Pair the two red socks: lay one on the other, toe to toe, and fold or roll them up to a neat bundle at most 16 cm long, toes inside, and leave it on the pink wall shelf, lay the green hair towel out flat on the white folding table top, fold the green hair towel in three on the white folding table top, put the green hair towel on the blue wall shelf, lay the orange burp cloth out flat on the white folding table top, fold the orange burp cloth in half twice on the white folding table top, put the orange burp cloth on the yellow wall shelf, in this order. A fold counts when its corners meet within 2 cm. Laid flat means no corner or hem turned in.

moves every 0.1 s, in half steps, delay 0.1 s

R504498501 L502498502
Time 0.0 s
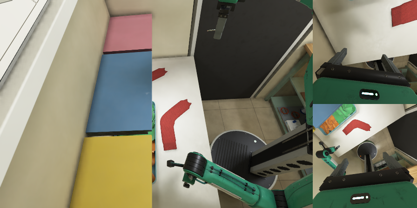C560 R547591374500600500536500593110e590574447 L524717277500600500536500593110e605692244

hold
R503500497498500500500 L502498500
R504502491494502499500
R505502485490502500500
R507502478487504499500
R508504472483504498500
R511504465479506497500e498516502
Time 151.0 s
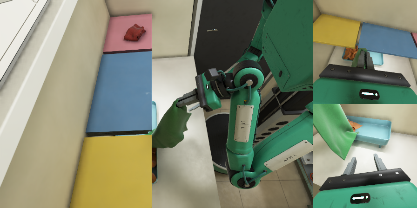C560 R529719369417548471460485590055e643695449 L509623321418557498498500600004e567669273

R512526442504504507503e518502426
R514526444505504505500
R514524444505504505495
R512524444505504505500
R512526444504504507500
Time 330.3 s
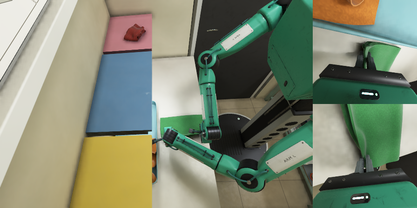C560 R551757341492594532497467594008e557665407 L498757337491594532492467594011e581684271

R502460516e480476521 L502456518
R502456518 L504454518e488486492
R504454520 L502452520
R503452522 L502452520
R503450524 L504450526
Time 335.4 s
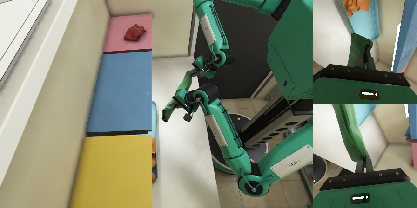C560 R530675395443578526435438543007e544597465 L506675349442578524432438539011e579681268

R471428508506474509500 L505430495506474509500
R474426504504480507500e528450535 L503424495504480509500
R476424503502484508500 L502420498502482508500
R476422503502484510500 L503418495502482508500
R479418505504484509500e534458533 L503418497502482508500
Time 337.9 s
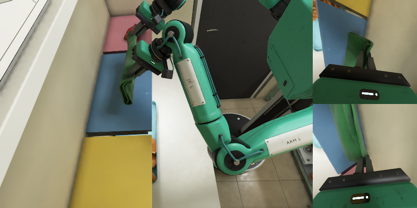C560 R466612397424565496435424503007e558572478 L466612344425565492435424498011e545629281

R428510498501500494500e468518450 L430506497501500494500e489476531
R427512496501500494500 L428510498501500494500
R429514495501500494500 L430514497501500496500
R430518497501500494500 L429518495501500494500
R434520498499500494500 L434520496
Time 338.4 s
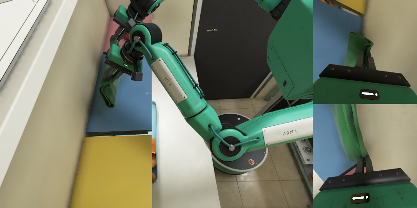C560 R446615396428570496430428503006e551577466 L447615343429570492430429498011e543623290

R459514499499500496500 L459512499500500498500
hold
L506496501500500500500
hold
hold
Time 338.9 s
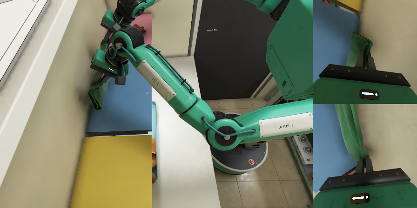C560 R436618396431572496428431503006e547582459 L437618342430571492428430498011e541621295

L500500500500500498500
R499502496
hold
R503498497
hold
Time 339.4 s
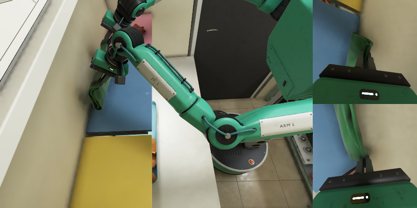C560 R436619396431572496428431503006e546582459 L437618343431572492428431499011e541620296

hold
hold
hold
hold
L504498499
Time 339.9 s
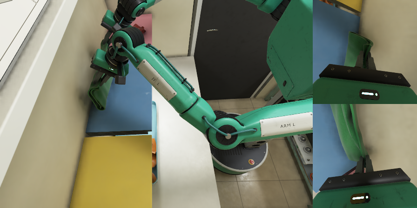C560 R436618396430572496428430503006e546582459 L437618343431572492428431499011e541620296

hold
hold
hold
hold
hold
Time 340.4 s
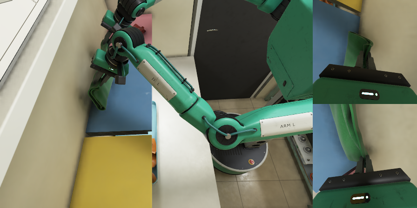C560 R436618396430572496428430503006e546582459 L437618343431572492428431499011e541620296

hold
hold
hold
hold
hold
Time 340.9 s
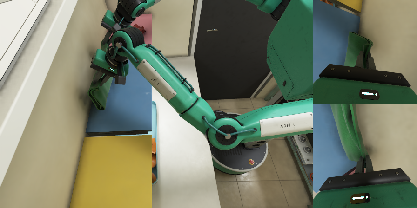C560 R436619396430572496428430503006e546582459 L437618343431572492428431499011e541620296

R502506498499500496500 L500506498501500496500
R498516498500500492500 L498516498500500492500
R498522498500498490500e488514476 L498522500500500490500
R500524500500498490500 L500524500500500490500
R502524502500500490500 L502526502500500490500
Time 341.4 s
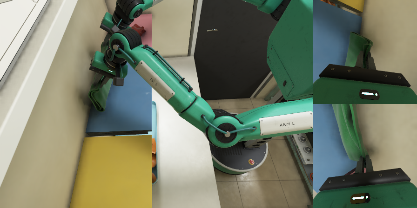C560 R435622395434575495425434503006e545583456 L436621342434575492425434499011e541620297

R504526499500500490500 L506526501500500490500
R510526500500500490500 L510528500500500490500
R518528500500500490500 L516530498502500489500e500504502
R529532500500500490500 L526532498502500489500
R534534498500500490500 L534530498500500490500
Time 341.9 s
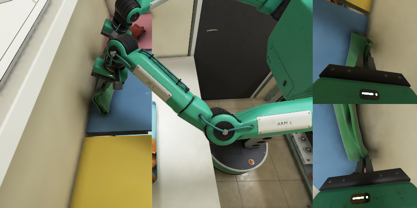C560 R436629396441580495419441503006e544586455 L437629343441580492420441498010e541622299

R539532500498500490500 L541532499499500488500
R539532502498500490500e501508512 L541532499500500490500
R537532500500500490500 L539534500500500490500
R534532498500500492500 L537534500500500492500
R536534498501500494500 L534534498500500492500
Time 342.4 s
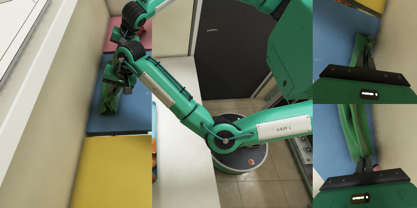C560 R445638396448585495415448503006e545588460 L446638343447585492415447499010e543629294

R537534500501500494500 L534534498500500492500
R537532500498500492500 L535532500500500492500
R535532500498500492500 L535532500500500492500
R535530500499500494500 L533530501
R533530501501500494500 L533528501501500496500
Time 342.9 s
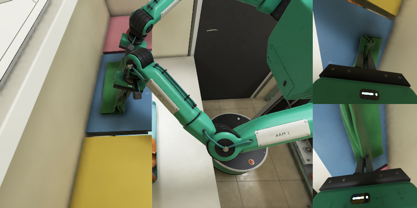C560 R453647396452588494412452504006e546591465 L454647343453588493412453498010e545636291

R531526501e501506506 L533528499501500496500
R530524497499500496500 L531526499499500496500
R530524497499500496500 L529526500499500496500e507514492
R527524500 L527522500499500496500
R516514500 L516514500501500496500
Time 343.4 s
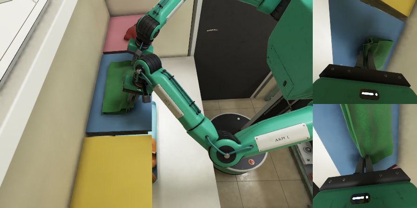C560 R461654396455589494411455504006e547592468 L462654343455589493411455498010e547643287

R510506500
R504502499501500496500
hold
L504500499
hold
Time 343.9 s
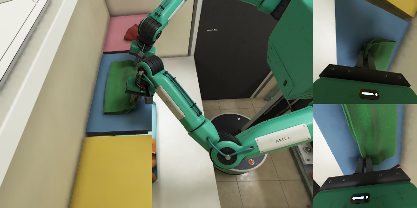C560 R463656396456590495410456504007e547592469 L463656343456590493410456498010e548644286

R504502501500500500507 L504500499500500498515
R506502501499500494500 L504498499501500494503
R508500500499500488520 L506494501499500488500
R508498500500500484500 L508492500499500486509
R512496499500500484535 L512492499501500485526
